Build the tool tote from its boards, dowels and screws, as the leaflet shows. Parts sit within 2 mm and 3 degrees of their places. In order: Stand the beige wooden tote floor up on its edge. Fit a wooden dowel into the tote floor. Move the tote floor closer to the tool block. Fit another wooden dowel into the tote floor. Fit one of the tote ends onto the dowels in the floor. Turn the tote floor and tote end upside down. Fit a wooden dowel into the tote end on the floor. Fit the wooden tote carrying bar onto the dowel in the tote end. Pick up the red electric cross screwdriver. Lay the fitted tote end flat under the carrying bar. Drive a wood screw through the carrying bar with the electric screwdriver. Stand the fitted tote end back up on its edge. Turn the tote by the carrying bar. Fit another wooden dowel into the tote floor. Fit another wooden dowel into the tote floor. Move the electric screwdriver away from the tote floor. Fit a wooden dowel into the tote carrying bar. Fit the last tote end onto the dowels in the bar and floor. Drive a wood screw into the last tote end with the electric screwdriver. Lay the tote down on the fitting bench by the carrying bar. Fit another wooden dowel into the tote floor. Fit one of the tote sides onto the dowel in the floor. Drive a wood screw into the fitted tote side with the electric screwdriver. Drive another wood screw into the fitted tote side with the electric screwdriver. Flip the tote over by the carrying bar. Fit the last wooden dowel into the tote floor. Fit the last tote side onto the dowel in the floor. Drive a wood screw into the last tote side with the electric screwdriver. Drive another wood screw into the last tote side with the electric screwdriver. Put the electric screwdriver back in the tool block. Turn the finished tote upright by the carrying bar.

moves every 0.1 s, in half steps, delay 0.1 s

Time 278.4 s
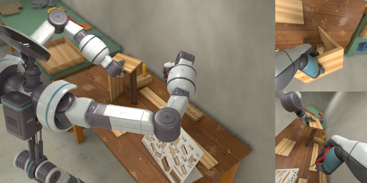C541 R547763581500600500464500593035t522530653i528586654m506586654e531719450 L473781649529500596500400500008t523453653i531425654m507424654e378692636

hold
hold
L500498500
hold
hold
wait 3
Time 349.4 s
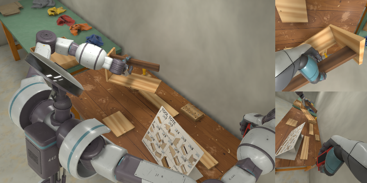C541 R632757470500600499483501599034t507529651i532580653m507588654e564719366 L485774643537500593500400500043t522472653i531409655m507408654e364711606

L517516497497492489500
L523520497496492487500
L524522499497490486500
L524524499496490484500
L523526497496490484500
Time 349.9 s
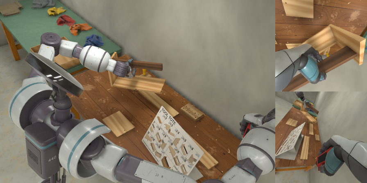C541 R632758470500600499483501599034t507529651i532580653m507588654e564719366 L489779643530500595490401503043t522472653i531409655m507408654e370716607

L525524498496490484500t506454482i498538487
L524524499497490483500
L525528498497490483500
L524526499497490483500
L524526499497490483500e527522499
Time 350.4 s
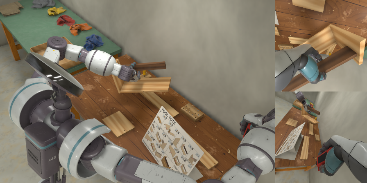C541 R632758470500600499483501599034t507529651i532580653m507588654e564719366 L496787643521500598475403505043t522472653i531409655m507408654e377723608

L524524499497492483500e527522499
L525524498497492483500e527526499
L524526499497490483500e525530498
L524526499500490483500e527530496
L520528500500492486500e523528495
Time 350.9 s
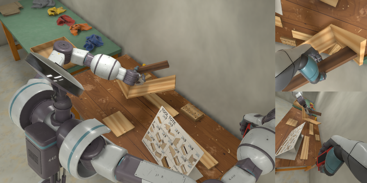C541 R632758470500600499483501599034t507529651i532580653m507588654e564719366 L502795643512501599461408505043t522472653i531409655m507408654e385730607

L514538497500496489500e518530496
L509540497500498492500e511526497
L501538499
L499530499
L497522497
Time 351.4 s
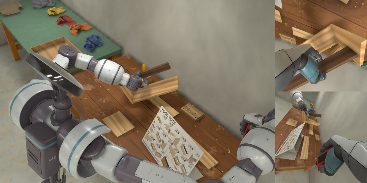C541 R632758470500600499483501599034t507529651i532580653m507588654e564719366 L505805643507500600454411503043t521472653i531409655m507407655e390737606

L499518496t508454482
L499508499500500497500
hold
hold
hold
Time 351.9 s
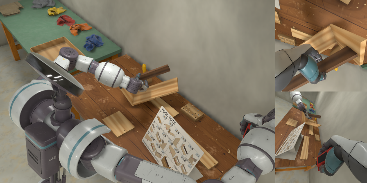C541 R632758470500600499483501599034t507529651i532580653m507588654e564719366 L505809643507500600453412503043t522472653i531409655m507408654e390739606

hold
hold
L499494499
hold
L499492499500500497500
hold
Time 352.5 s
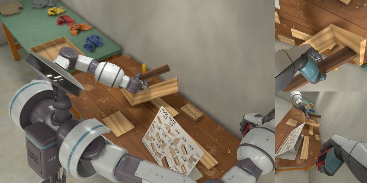C541 R632758470500600499483501599034t507529651i532580653m507588654e564719366 L505809643507500600453412503043t522472653i531409655m507408654e390739606

hold
hold
hold
L500496500
hold
L499502499
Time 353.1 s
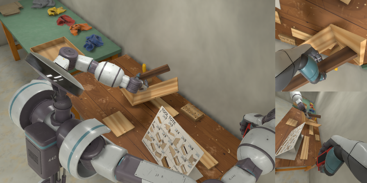C541 R632758470500600499483501599034t507529651i532580653m507588654e564719366 L505809643507500600453412504043t522472653i531409655m507408654e390739606

L499512499500500497500
L499520499
L500520500500500494500
L500518500
L499516501
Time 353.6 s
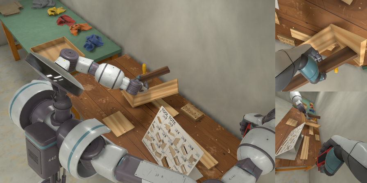C541 R632758470500600499483501599034t507529651i532580653m507588654e564719366 L505814643507501600452413504043t522472653i531409655m507408655e390742606

L499510499500500497500
hold
L499496499
hold
hold
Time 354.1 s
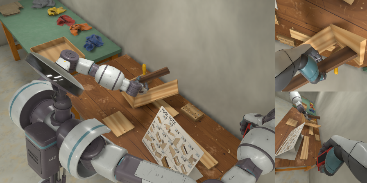C541 R632758470500600499483501599034t507529651i532580653m507588654e564719366 L505816644507501600451413504043t522472653i531409655m507408654e391744605

hold
L499500499
L499502499
L499502499
Lt509453482
Rt513546484m500479492
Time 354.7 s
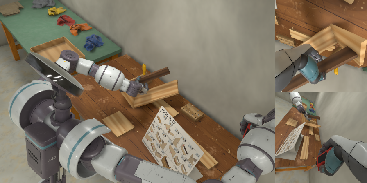C541 R632758469500600499483501599034t507529651i532580653m507588654e564719366 L505817644507500600451413504043t521472653i531409655m507408654e391744605

hold
L496500499
L490500498499500496500
L482498498499500490500e477496503
L472496500499500487500
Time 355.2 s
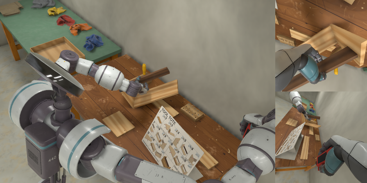C541 R632758469500600499483501599034t508529651i532579653m508588654e564719366 L505817644507501600450414504043t521472653i531410655m507408654e390744605

L466496500497502486500
L463496499497502483500
L462496501497500483500
L460498502499500482500
L460498502499500482500
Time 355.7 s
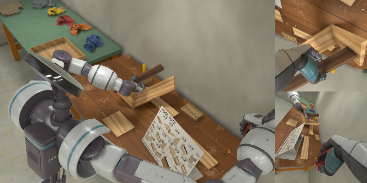C541 R632758469500600499483500599034t508529651i532579653m508588654e564719366 L497815644507501600439421505043t522472653i531410655m507408654e379744606

L458500502499500482500
L458500502499500482500
Ri497473489m499480493 L459502501497502480500
L462504501497502480500
L460504502499500482500
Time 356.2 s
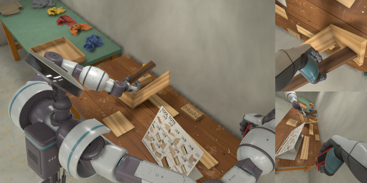C541 R632758469500600500483500599034t508529651i531580653m508588654e564719366 L487815645508502600427432507043t522473653i531410655m507408654e365747605

L460506502499500482500e451506492
L460508502499500482500
L462508501500502480500
L462510501499500479500
L462510501497500480500
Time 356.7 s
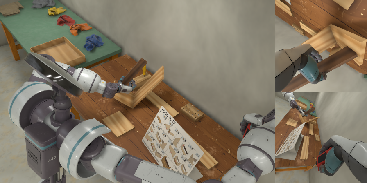C541 R632758469500600500483500599034t508529651i530580653m507588654e564719366 L478816646508501600417444507043t522473653i531410655m507409654e353749603

L462512501499502482500
L463512499499502482500
L465514501499500482500
L465514501499500482500
L466514500499502482500
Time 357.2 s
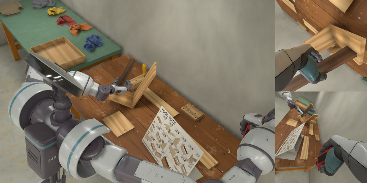C541 R632758469500600500483500599034t508529651i530580653m507588654e564719366 L469819646507501600410458507043t523473653i531410655m507409654e341752599

L466516500499502482500
L467516501500502480500
L467518501500500480500e473506487
L469518500499502482500
L469518500499502482500
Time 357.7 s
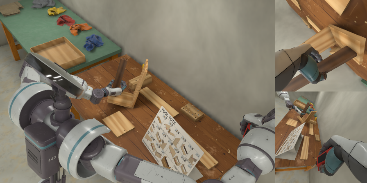C541 R632757470500600500483500599034t508529651i530580653m507588654e564719366 L460823647508501600404473508043t523473653i531410655m507409654e333754595

L469520500499502482500
L470520501499500482500
L475518500500502483500
L477516500499502484500
L480516500500502486500
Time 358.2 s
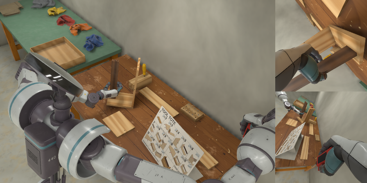C541 R632757470500600500483500599034t508529651i530580653m507588654e564719366 L452829648508502600401489508043t524473653i531410655m507409654e326757592

L480514500500500486500
L480514500500500486500
Rt511546484m500480493 L483512500499502487500
L486510500500502489500
L489506500
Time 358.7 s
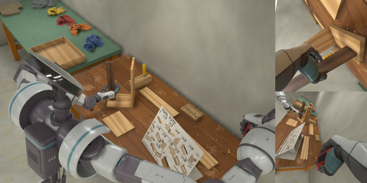C541 R632757470500600499483500599034t507529651i530580653m508588654e564719366 L448832648509502600400498509043t524473653i531410655m507409654e325759590

L494502500501500496500
hold
L497500500
hold
L500496500
Lt506452481
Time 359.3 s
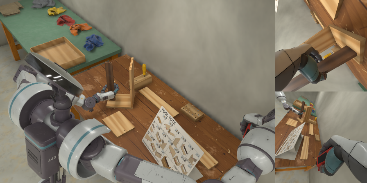C541 R632758469500600499483500599034t507529651i530580653m508588654e564719366 L447833648509501600400500509043t524473653i531410655m507409654e325760590

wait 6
Lt505454483i498535488m500516494
L499500499500500500500t502477495i499517496m500508498
Lt501500500i501500500m500501500
Lt500501500i500499500m500499500
Li500499500
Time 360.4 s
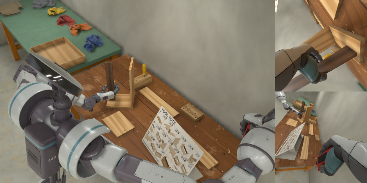C541 R632757469500600499483500599034t507529651i530580653m508588654e564719366 L447833648509501600400500509046t524475654i532409655m507409655e324760590

Lt500500499m500499500
Li500499500m500499500
Lt500504500i500495500m500495500
Lt498509500i499492500m499490500
Lt498511500i499490499m499489500
Lt498509500i499492499m499491500
Lt499504500i499497500
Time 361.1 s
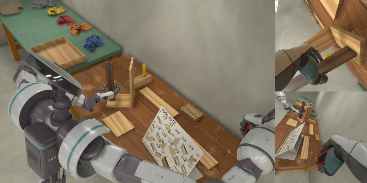C541 R632758469500600499483501599034t507529651i530580653m508588654e564719366 L447833648509501600400500509063t523483653i531400655m506398655e324760590

Lm500499500
Li500501500m500501500
Rt513546483 Lm500503500
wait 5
L501500501
hold
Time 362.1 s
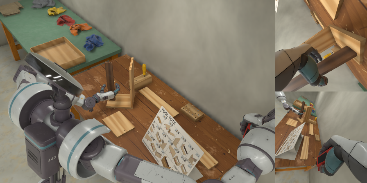C541 R632758469500600499483500599034t507529651i530580653m508588654e564719366 L447833648509501600400500509070t522487653i530397655m506397655e324760590

hold
hold
L497502486
L493504470
L492504455
L494498445
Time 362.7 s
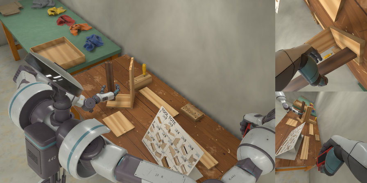C541 R632758469500600499483500599034t507529651i530580653m508588654e564719366 L447833645509501600400500509070t522487653i530397655m506397655e324760590

L494498433
L494500425
L495500426e499508496
L497500433e501506499
L496498450
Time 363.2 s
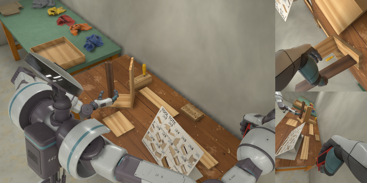C541 R632757469500600500483500599034t507529651i530580653m508588654e564719366 L445833627509501600400500509070t522487653i530397655m506397655e322762588

Rt514546484 L496502465
hold
L499500496
hold
hold
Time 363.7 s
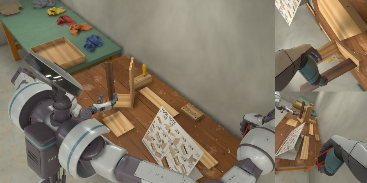C541 R632757469500600500483500599034t508529651i530580653m508588654e564719366 L445833621509501600400500509070t522487653i530397655m506397655e322763587

Li500499500m500501500
Lt500506501i498492501m500515495
Lt500516501i495482501m501537476
Lt500523500i493481500m502544453
Lt500520498i494482497m502533450
hold
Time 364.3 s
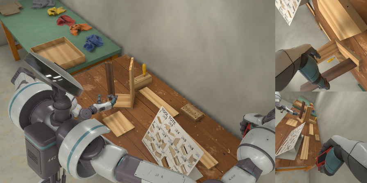C541 R632758469500600499483500599034t508529651i530580653m508588654e564719366 L445833621509501600400500509078t521506654i524378655m507439620e322763587

Li498495498
Lm501501493
Lt500501500m500499494
L506496497497498497500t500497501i500504501
L517490495493496496500t500493501i500507501
